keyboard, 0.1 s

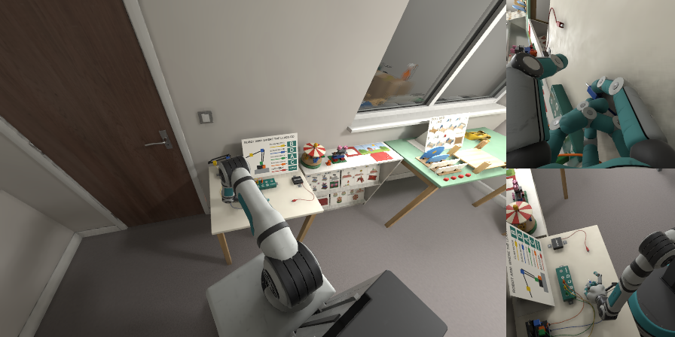R 57 950 645, 81 54 25, -59 68 43, 50, tips 0 -61 146, 15 -5 147, -12 -18 91, -10 13 147, 14 5 119. Base. Camera 965, 0 71 71, 100 0 0

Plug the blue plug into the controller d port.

> f1 x1
